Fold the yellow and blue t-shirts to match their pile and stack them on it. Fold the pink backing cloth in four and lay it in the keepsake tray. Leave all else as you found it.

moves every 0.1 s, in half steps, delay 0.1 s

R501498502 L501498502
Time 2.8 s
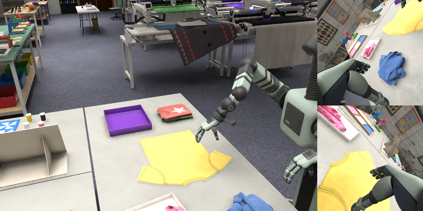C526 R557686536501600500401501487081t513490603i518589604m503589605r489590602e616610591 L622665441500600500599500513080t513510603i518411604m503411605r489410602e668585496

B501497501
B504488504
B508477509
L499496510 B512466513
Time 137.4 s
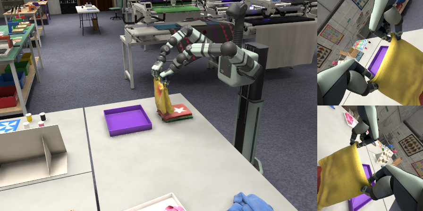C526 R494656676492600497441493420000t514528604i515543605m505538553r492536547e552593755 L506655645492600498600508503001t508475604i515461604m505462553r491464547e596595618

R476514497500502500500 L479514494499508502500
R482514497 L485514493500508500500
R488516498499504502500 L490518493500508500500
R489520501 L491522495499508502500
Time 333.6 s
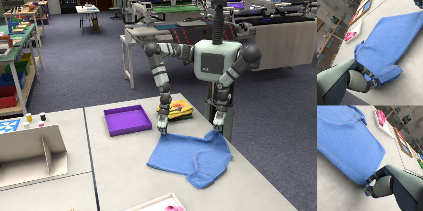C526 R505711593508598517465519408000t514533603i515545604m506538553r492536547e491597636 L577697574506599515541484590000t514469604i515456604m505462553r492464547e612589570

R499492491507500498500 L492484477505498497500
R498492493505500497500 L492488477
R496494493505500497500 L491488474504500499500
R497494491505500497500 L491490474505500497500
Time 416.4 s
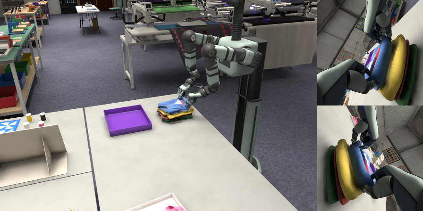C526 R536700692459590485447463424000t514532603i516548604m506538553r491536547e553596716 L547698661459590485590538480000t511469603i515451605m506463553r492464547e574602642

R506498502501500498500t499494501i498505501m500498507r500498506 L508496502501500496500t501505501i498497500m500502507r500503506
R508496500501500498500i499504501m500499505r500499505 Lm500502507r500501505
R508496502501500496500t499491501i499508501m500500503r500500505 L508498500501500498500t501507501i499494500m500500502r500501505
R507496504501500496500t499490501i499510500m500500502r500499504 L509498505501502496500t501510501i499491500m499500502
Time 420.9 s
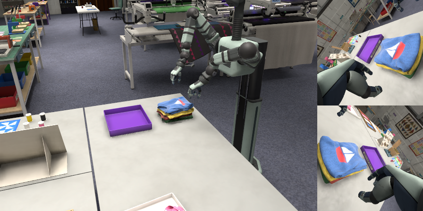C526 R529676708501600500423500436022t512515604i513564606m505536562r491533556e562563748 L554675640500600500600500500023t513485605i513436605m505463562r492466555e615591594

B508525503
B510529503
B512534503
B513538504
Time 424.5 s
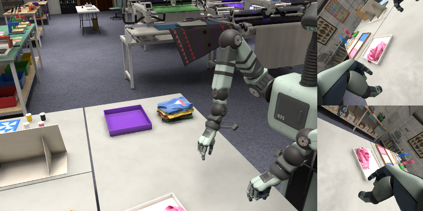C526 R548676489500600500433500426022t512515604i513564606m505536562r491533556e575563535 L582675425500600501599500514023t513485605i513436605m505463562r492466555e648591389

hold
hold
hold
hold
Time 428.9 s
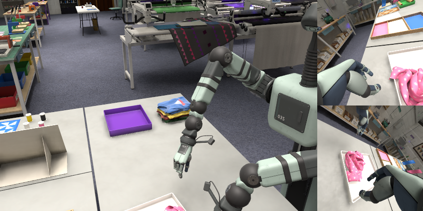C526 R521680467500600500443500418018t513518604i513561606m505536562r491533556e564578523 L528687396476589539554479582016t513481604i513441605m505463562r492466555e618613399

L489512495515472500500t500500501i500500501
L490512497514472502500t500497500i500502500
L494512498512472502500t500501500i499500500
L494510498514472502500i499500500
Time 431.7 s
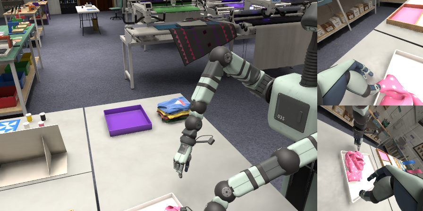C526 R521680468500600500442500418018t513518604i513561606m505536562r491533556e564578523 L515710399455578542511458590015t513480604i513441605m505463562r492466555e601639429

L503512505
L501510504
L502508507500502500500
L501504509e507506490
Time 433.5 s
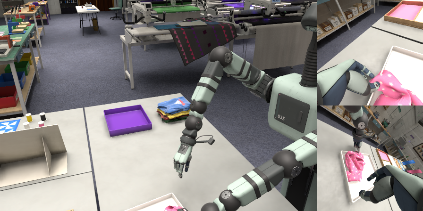C526 R521680468500600500443500418018t513518604i513561606m505536562r491533556e564578523 L513714402455578543512458590004t515474603i514451603m506463560r492466553e602641429

L507498504t499492498i501505499r500500498
L507498504t498492498i500504499m500500497r500500498
L507498504t499493498r500500498
L507498504t499492498i501504499m500500498r500500498
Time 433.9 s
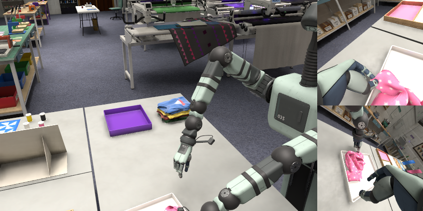C526 R521680468500600500443500418018t513518604i513561606m505536562r491533556e564578523 L513714403455578543512458590000t515469602i515456602m506463556r492466551e601637429

Li501505499m500500498r500499498
Lt499492498
Li501506498m500499498r500499499
Lt499491497i501507498r500499499
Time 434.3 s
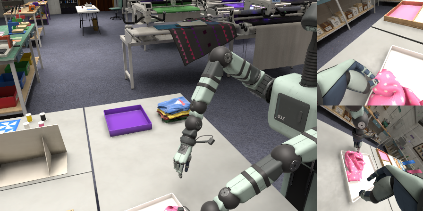C526 R521680467500600500443500418018t513518604i513561606m505536562r491533556e564578523 L513713403455578543512458590000t515468603i515456603m506463554r492465548e601636429

hold
Lt499490497r500499499
Li501507497
L507500504t499489496i501508497
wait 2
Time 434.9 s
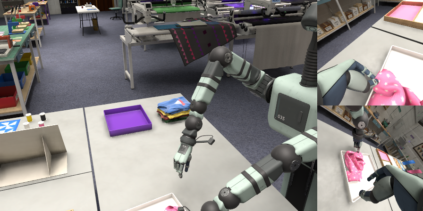C526 R521680467500600500443500418018t513518604i513561606m505536562r491533556e564578523 L513713403455578543512458590000t515468603i515456603m506462553r492464547e600636429

L505500504
Lt499489496
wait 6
L505492504
L505484504
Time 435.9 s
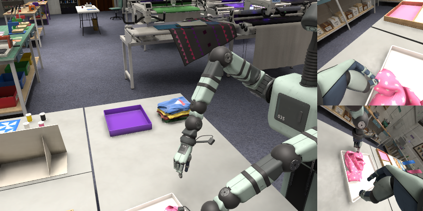C526 R521680467500600500443500418018t513518604i513561606m505536562r491533556e564578523 L513713403455578543512458590000t515468603i515456604m506462553r492464547e600636429

L504480501
L504478501
L506476500
L506478500
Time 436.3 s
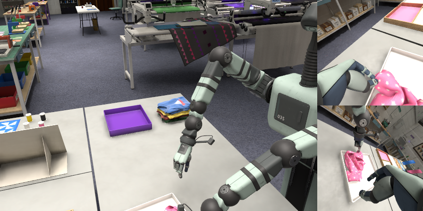C526 R521680467500600500443500418018t513518604i513561606m505536562r491533556e564578523 L513710403455578543512458590000t515467603i515456604m506462553r492464547e599630429

L506478500
L504480501
L504480501
L504480501
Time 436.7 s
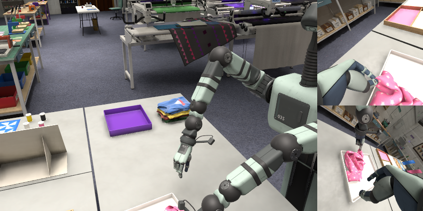C526 R521680467500600500443500418018t513518604i513561606m505536562r491533556e564578523 L514706403455578543512458590000t515467603i515456604m506462553r492464547e599625429

hold
L504494501
hold
hold
hold
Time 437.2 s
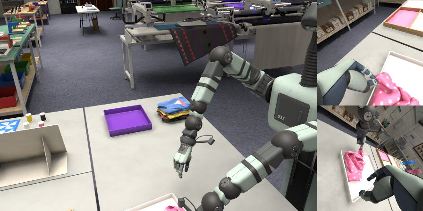C526 R521680467500600500443500418018t513518604i513561606m505536562r491533556e564578523 L513704403455578543512458590000t515467603i515456604m506462553r492464547e599623429

hold
L506496500
hold
L506498500
hold
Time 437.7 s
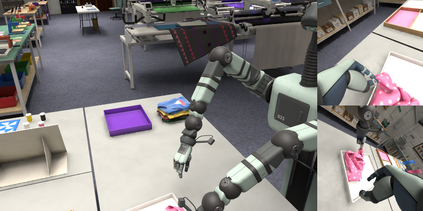C526 R521680467500600500443500418018t513518604i513561606m505536562r491533556e564578523 L514703403455578543512458590000t515467603i515456604m506462553r492464547e599622429

hold
R505496510498500501500 L503476511494506500500
R511492520 L504456520487512500500
R513490525497500503500 L506446523483514501500
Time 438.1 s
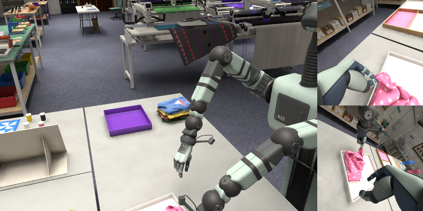C526 R521680468500600499443499418018t513518604i513561606m505536562r491533556e564577524 L514701404456580542515461591000t515467603i515456604m506462553r492464547e598620430

R513490525497500503500 L508448523484514499500
R511490524495500503500 L506448521485514500500
R511490520495500503500 L505450518485514500500
R511492520497502503500 L507450519485514500500e505460518
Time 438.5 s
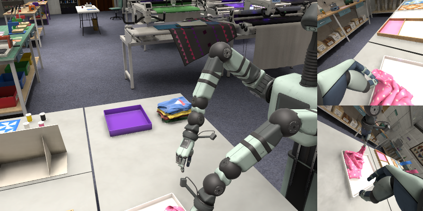C526 R523678474498600496443495418018t513518604i513561606m505536562r491533556e565574528 L515690408460584536525472593000t515467603i515456604m506462553r492464547e598607436

R511490520497502503500 L507450519485514500500e509460513
R513490521497500503500 L507448519485516500500e509462513
R515490519497500503500 L506446521485516500500e509464513
R513490519495500503500 L507446519485514500500e512464510
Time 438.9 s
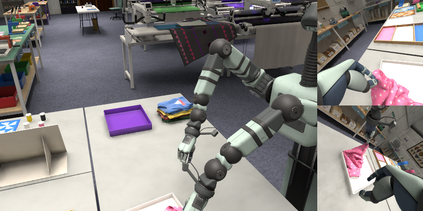C526 R525676478495600493442492419018t513518604i513561606m505536562r491533556e565572533 L516679412464588531535482592000t515467603i515456604m506462553r492464547e600596441

R513490521495500503500 L507446517485514502500e514464509
R513490521495500503500 L505444516485514502500e514466509
R513490519495500503500 L505444518485514500500e515468507
R511490518494500505500 L505442518485514500500e516470503
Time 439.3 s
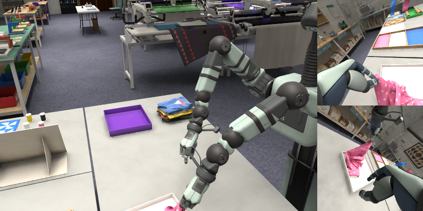C526 R528674482493599490442488419018t513518604i513561606m505536562r491533556e566570538 L516667416467591524545493589000t515467603i515456604m506462553r492464547e603587443

R511492518494500505500 L505444518485512500500e517472499
R512492516494500505500 L505442518487512500500e518474497
R512492516494500505500 L507442517487514500500e518474495
R512492516495500503500 L508442515485514500500e520474498
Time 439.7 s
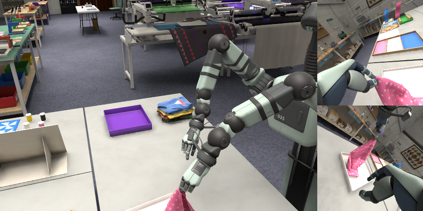C526 R529673486490598485443482420018t513518604i513561606m505536562r491533556e566569543 L517655420469594517554502584000t515467603i515456604m506462553r492464547e608579444

R512490516495500503500 L508442515485514500500
R512490516496500505500 L509442513485514500500
R512490516496500505500 L510442516485514500500e520476510
R510490514494500505500 L510442514485514502500e520478502
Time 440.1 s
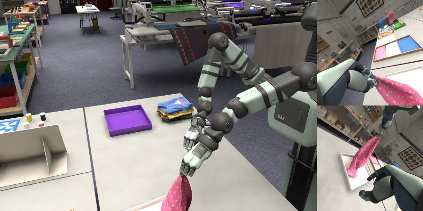C526 R531671490487598482443478421018t513518604i513561606m505536562r491533556e566569549 L518642423471595509563512577000t515467603i515456604m506462553r492464547e612573446

R511492512495500503500 L509442511487514502500e519478506
R513490512495498503500 L507442511489512503500
R513488512495498503500 L508444509489510503500
R511490512495500503500 L507444511488510505500
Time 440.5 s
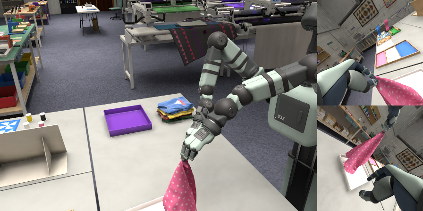C526 R533669492485596478444473421018t513518604i513561606m505536562r491533556e567569554 L519630425470595503569520569000t515467603i515456604m506462553r492464547e618567448

R511490512497500503500 L507444511490510505500e518484501
R509490511497498503500 L508442507490510505500e517484493
R510490509495498503500 L507440504488510505500e518484497
R512490510495500503500 L506440506488510505500e517486507
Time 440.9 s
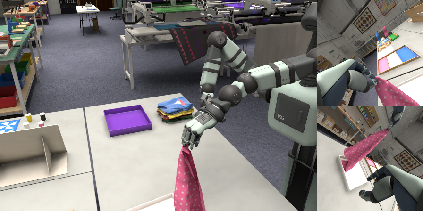C526 R535667495483595475446470422018t513518604i513561606m505536562r491533556e568569560 L520617427467594497574528562000t515467603i515456604m506462553r492464547e623562449

R511490512497500503500 L505440510490510505500
R511490512497498503500 L508440509490510505500
R510488509495498503500 L508442507490510505500
R510488509495498503500 L509442505488510505500
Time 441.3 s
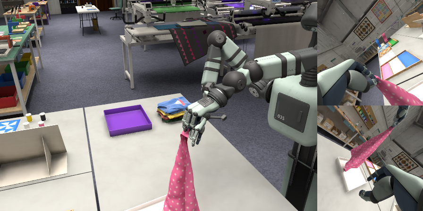C526 R536665498481594471447466422018t513518604i513561606m505536562r491533556e569570565 L521604429463592492577536553000t515467603i515456604m506462553r492464547e628558451

R510488509497500503500 L509440505488510505500
R510490509497500503500 L506440506490510505500
R512488508494498505500 L507440504490510505500
R512488510 L508440502488510505500
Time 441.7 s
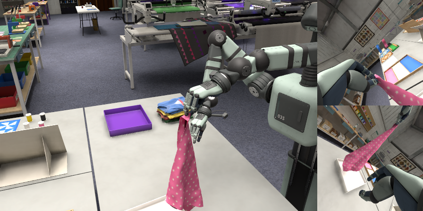C526 R538663500480593468448462423018t513518604i513561606m505536562r491533556e570570570 L521592431459590487579543544000t515467603i515456604m506462553r492464547e632556452

R510488509497500503500 L507440504488510505500
R510488507495500503500 L508440502490508505500
R511490505495498503500 L508444500490508505500
R508492502 L506464500
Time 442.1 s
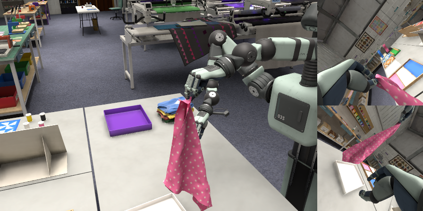C526 R540660501478591465449458424018t513518604i513561606m505536562r491533556e572571576 L522579431455587482580549534000t515467603i515456604m506462553r492464547e635554453

hold
hold
hold
hold
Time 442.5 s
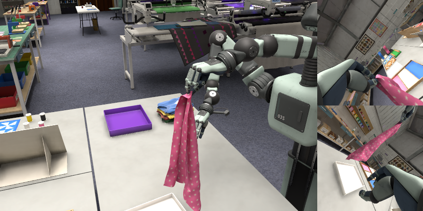C526 R540660502478591464450458424018t513518604i513561606m505536562r491533556e573572577 L522576431454587481580550532000t515467603i515456604m506462553r492464547e636553454

L504498499499502502500
hold
R504498499 L504498499500500500500
hold
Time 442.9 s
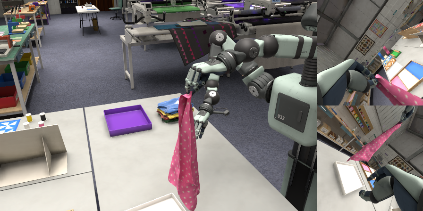C526 R540660502478591464450458424018t513518604i513561606m505536562r491533556e573572577 L522576431453586481580550531000t515467603i515456604m506462553r492464547e636553453

hold
hold
hold
hold
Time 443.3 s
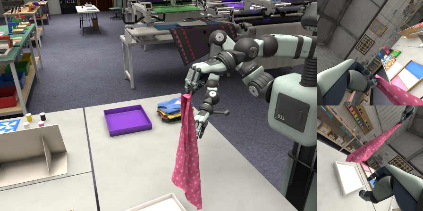C526 R540660502478591464450458424018t513518604i513561606m505536562r491533556e573572577 L522576431453587481581550532000t515467603i515456604m506462553r492464547e636553453

hold
hold
hold
hold
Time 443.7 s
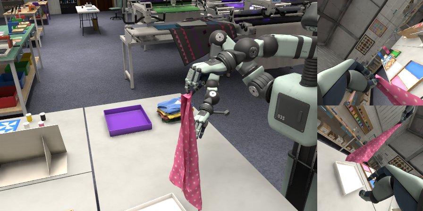C526 R540660502478591464450458424018t513518604i513561606m505536562r491533556e573572577 L522576431453587481581550532000t515467603i515456604m506462553r492464547e636553453

hold
hold
hold
hold
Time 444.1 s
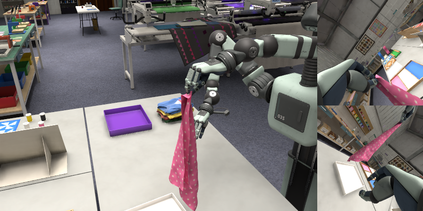C526 R540660502478591464450458424018t513518604i513561606m505536562r491533556e573572577 L522576431453586481581550532000t515467603i515456604m506462553r492464547e636553453

hold
hold
hold
hold
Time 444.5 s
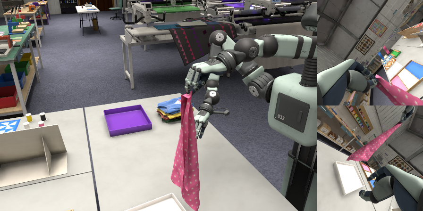C526 R540660502478591464450458424018t513518604i513561606m505536562r491533556e573572577 L522576431453586481581550532000t515467603i515456604m506462553r492464547e636553453

hold
hold
hold
hold
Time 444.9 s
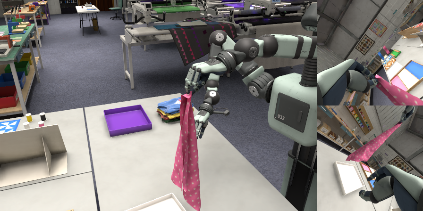C526 R540660502478591464450458424018t513518604i513561606m505536562r491533556e573572577 L522576431453586481581550532000t515467603i515456604m506462553r492464547e636553453

hold
hold
hold
hold
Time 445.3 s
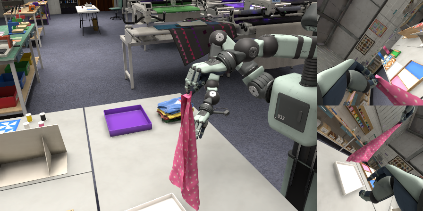C526 R540660502478591464450458424018t513518604i513561606m505536562r491533556e573572577 L522576431453586481581550532000t515467603i515456604m506462553r492464547e636553453

hold
hold
hold
hold
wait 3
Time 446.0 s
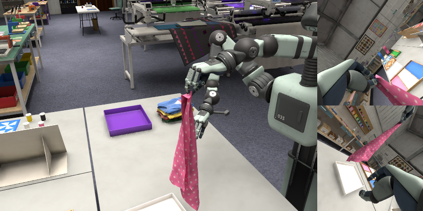C526 R540660502478591464450458424018t513518604i513561606m505536562r491533556e573572577 L522576431453587481581550532000t515467603i515456604m506462553r492464547e636553453

hold
hold
hold
hold
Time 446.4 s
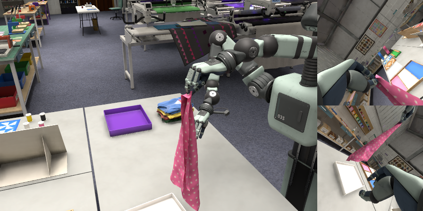C526 R540660502478591464450458424018t513518604i513561606m505536562r491533556e573572577 L522576431453586481581550532000t515467603i515456604m506462553r492464547e636553453

hold
hold
hold
hold
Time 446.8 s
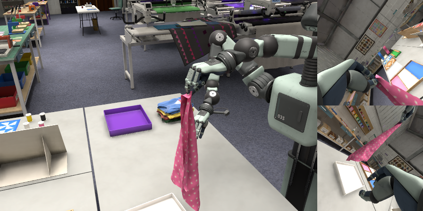C526 R540660502478591464450458424018t513518604i513561606m505536562r491533556e573572577 L522576431453587481581550532000t515467603i515456604m506462553r492464547e636553453

hold
hold
B499497499
B497491497
B495483495
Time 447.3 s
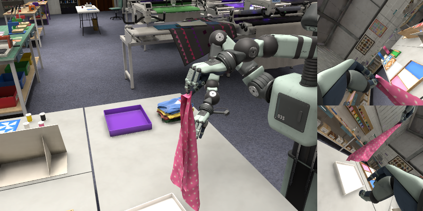C526 R540660502478591464450458424018t513518604i513561606m505536562r491533556e573572578 L522576431453587481581550532000t515467603i515456604m506462553r492464547e636553454

B492474493
B489466490
B487460488
B486454486
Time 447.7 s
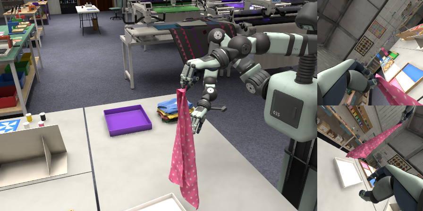C526 R538660515477591465448458425018t513518604i513561606m505536562r491533556e573572591 L519576445453587483581550530000t515467603i515456604m506462553r492464547e633553465

B484449485
B482446484
B481443483
B481442483
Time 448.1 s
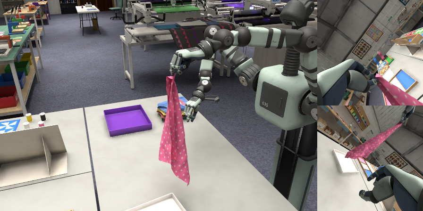C526 R535660544475591466445458428018t513518604i513561606m505536562r491533556e573572617 L512576474452587485583550526000t515467603i515456604m506462553r492464547e628553489

B481441483
B482443483
B483445484
B484449485
